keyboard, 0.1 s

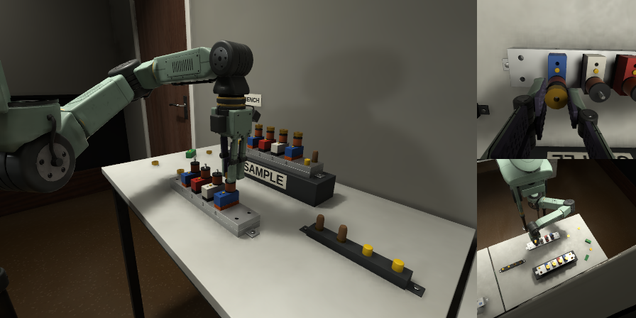R -15 205 526, 0 100 0, -67 0 75, 24. Base. Camera 1175, 0 32 95, 100 -1 0

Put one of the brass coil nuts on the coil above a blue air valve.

> f1 e1 x11
